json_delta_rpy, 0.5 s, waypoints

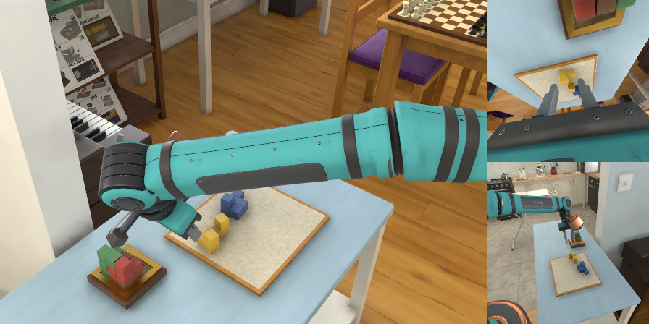R 686 196 104, -2 -48 -88, 100 -7 1, 38. Camera 240 717 808, 41 -66 -63, -84 -55 2

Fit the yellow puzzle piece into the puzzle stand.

{"arm": {"position": {"x": -6.5, "y": -11.6, "z": -9.3}, "rotation": {"roll": 3.6, "pitch": 0.0, "yaw": -11.9}}}
